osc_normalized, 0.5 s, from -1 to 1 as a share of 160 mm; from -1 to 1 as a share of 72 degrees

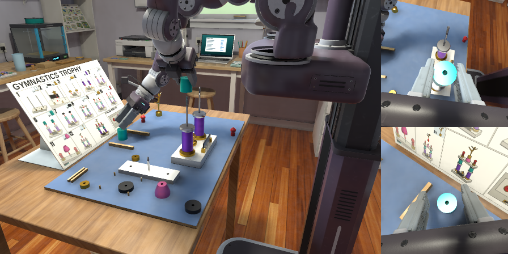R 596 -13 77, 50 49 -71, 70 -71 0, 54. L 311 53 276, -1 -70 -71, -100 1 0, 34. Base. Camera 41 790 471, 30 -86 -40, -94 -33 0

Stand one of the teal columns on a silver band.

[0.000, 0.000, 0.000, 0.000, 0.000, 0.000, -0.14, -0.005, -0.006, -0.063, 0.000, 0.000, 0.000, 0.48, 0.000, 0.000, 0.000]
